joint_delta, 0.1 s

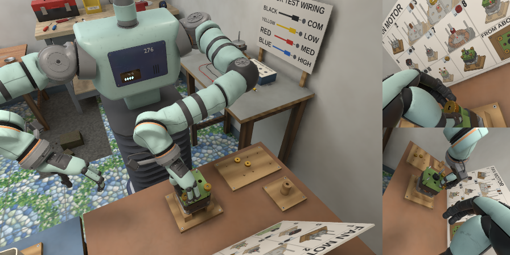R joints 42 86 -27 122 122 -70 3, 423 -254 212, 0 0 -100, 51 86 0, 65, tips 12 1 104, 20 78 105, 5 79 105. L joints 92 19 -81 88 93 -121 155, 507 -37 124, 0 1 -100, -89 -45 0, 16, tips 13 -25 105, 20 -53 106, 5 -53 105. Torso joints 243. Base. Camera 833 -146 664, -69 30 -66, 43 90 -5

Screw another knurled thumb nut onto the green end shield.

R500500500500500500500501t500500500i500501500m500500500 L434571551593333663188484t501489497i499506498m500507498 B500500500
